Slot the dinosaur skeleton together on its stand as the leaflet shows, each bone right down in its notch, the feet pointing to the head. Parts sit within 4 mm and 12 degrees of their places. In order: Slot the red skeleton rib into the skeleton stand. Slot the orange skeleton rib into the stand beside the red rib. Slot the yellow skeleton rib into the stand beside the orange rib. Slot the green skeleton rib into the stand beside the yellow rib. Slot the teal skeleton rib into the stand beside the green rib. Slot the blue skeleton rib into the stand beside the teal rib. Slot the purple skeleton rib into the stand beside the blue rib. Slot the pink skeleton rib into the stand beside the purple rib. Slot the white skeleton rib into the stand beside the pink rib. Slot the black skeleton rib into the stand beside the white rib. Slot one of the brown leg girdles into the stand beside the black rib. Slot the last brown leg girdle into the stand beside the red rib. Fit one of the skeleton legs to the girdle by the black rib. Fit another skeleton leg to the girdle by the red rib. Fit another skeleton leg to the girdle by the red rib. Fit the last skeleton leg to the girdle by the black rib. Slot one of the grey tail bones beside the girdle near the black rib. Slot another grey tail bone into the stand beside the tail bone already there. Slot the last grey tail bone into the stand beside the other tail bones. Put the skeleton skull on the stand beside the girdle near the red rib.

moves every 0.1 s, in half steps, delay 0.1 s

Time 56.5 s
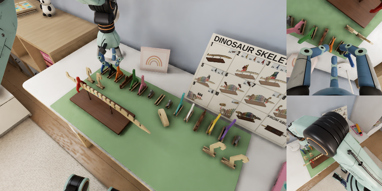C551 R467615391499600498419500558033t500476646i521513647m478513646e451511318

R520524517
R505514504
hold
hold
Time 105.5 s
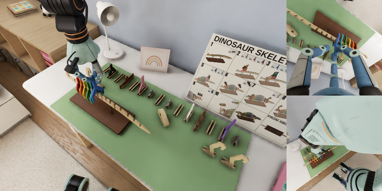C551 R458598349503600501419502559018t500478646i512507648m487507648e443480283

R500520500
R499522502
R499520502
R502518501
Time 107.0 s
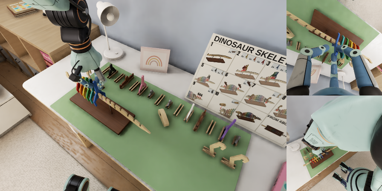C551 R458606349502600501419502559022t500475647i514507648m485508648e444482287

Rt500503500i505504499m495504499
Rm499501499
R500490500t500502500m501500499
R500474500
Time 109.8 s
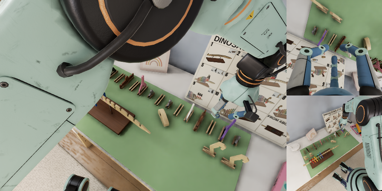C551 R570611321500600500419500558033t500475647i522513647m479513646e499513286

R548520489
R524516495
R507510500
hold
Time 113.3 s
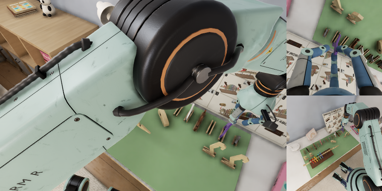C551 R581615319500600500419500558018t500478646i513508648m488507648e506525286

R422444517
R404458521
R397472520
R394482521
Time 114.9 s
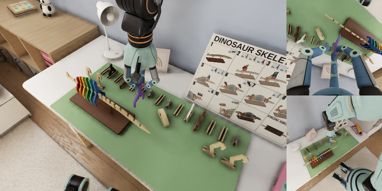C551 R497593338501600501419500558018t500478646i513508648m488507648e453480280

R396484522
R400492523
R406504522
R428528516
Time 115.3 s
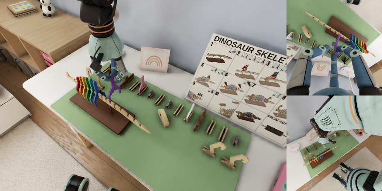C551 R474590342501600501419500558018t500478646i513508648m488507648e445477276

R449544512
R476540505
R493526502
R500512500
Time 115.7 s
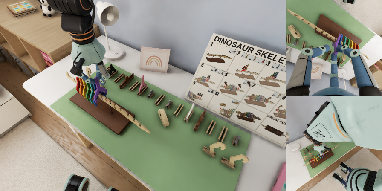C551 R462597345500600500419500558018t500478646i513508648m488507648e444479280

hold
hold
hold
hold
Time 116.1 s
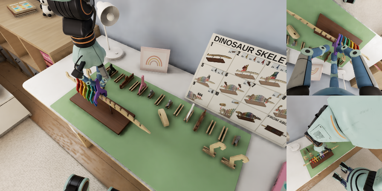C551 R462599345500600501419500558018t500478646i513508648m488507648e444479281

R500504503500496497500
R501506506500492493500
R501506506500492493500
R500506503
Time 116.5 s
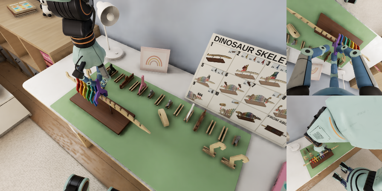C551 R462599345502600501417502556018t500478646i513508648m488507648e444479282

R500512500498498499500
R500518500
R500522500
R501522498
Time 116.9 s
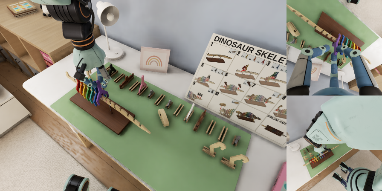C551 R462602346504600500416503554018t500478646i513508648m488507648e444480284

R503520500
R502518501
R502514501
R500508500
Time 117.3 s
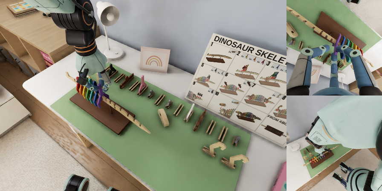C551 R463606346504600500416503554018t500478646i513508648m488507648e445482287

hold
R500502500
hold
hold
Ri497500499m503500499
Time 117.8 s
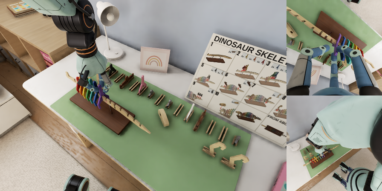C551 R463607346504600500416503554018t500478646i513508648m488506648e445482287

Ri499500500m501500500
Rt500499500i501501500m499501500
Rt500496500i503502500m497502500
Rt500494500i504503499m496503499
Rt500496500i509505499m490506499
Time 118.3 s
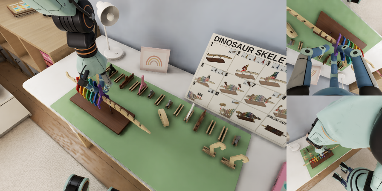C551 R463607346504600500416503554021t500476646i514509648m486507648e445482287

Rt500501500i507503499m492505499
Rt500503500m495503499
R500496500
R500480500
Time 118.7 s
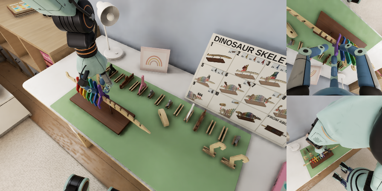C551 R463608346504600500416503554034t500474646i521512647m479512647e445482287

R505464504i499500500m501500500
R525460516
R549468534500502500500
R567496550500504503500
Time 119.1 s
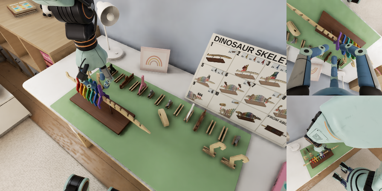C551 R465601347504600500416503554033t500475646i521513647m479512647e445481284

R577524558
R580536560500502503500
R577536560500504503500
R579538562
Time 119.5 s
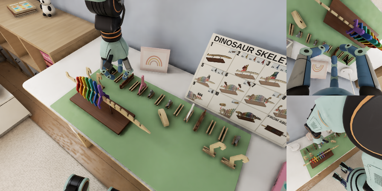C551 R481604359502600500417502556033t500475646i521513647m479512647e453489295

R577540560502502501500
R569540554502502501500
R558538543
R535532524501502498500
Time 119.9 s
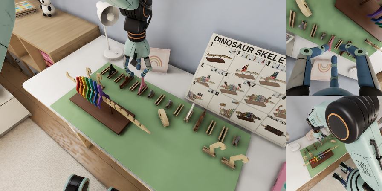C551 R497612372500600499418500557033t500475646i521513647m479512647e463503307

R514522508
R503510502
R500504500
hold
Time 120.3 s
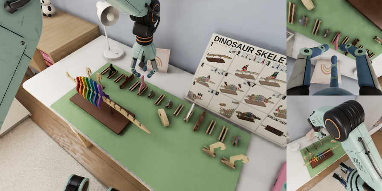C551 R502617375500600500419500558033t500475646i521513647m479512647e466509311

hold
hold
R499514502t500502500i497498499m503498499
R497528500t500505498i493495497m507496497
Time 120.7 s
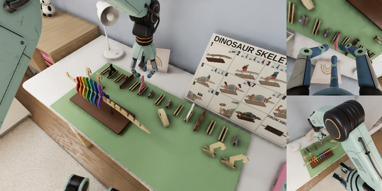C551 R502617375500600500419500558033t500475646i521512647m479512647e466509311

R498532499t500501500i498498499m502499499
R501528498t500503499i495497498m504497498
R500518500t500499501i500500501m499500501
Rt500503499i496498499m504498499
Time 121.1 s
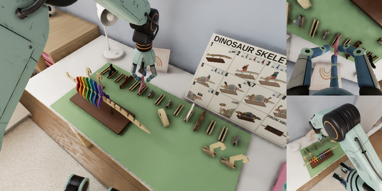C551 R502624375500600500419500558022t500479646i516509645m484509645e467512312

Rt500498501i503502502m497502502
Rt500499501
Rt500498501i497499500m503499500
Ri497499500m503499500
